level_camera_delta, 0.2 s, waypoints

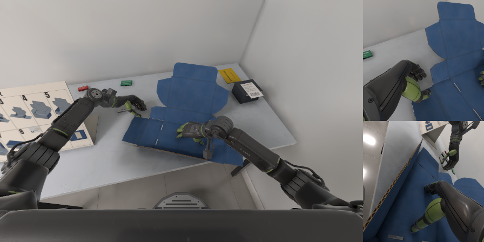R 42 604 311, 3 99 15, -94 -3 35, 96, tips 15 -14 123, 21 108 123, 4 104 125, -12 106 122, -28 105 102. L -209 573 460, 59 77 -26, -32 -8 -95, 35, tips 15 -22 124, 21 -72 125, 4 -72 125, -13 -73 122, -27 -75 109. Base. Head 0 55. Camera 1418, 0 82 57, 100 0 0

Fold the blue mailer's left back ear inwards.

R502511499498500498500t501502501i500499500m500504501r500500500l500500500 L524508513499495498501t500500500i500500500m500500500r500500500l500500500
